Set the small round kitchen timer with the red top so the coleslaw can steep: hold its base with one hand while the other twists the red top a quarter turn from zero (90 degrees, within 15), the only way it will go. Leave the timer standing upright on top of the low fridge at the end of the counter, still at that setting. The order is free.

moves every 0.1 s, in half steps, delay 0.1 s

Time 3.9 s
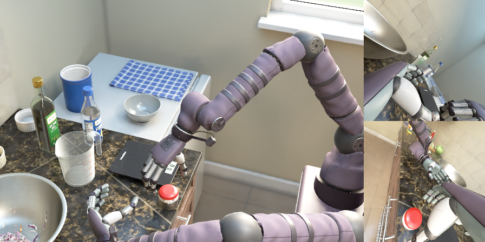C538 R498749492500600500420500440100t515484640i521600641m504599640r488600636l473602620e597658541 L463742471544500590590500456084t515507640i521409641m504408641r488408636l473405621e537695401

hold
R501508502t500506500i500495500m500495500r500494500l500495500
R501518502t500510500i500490500r500490500
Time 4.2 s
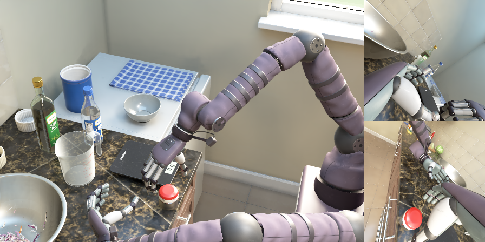C538 R498749492500600500420500440100t515484640i521600641m504599640r488600636l473602620e597658541 L464742472544500590590500456084t515507640i521409641m504408641r488408636l473405621e537695401

R501538502t500505500i500496500m500495500r500495500l500495500
R501552502t500504500i500496500m500495500r500496500l500495500
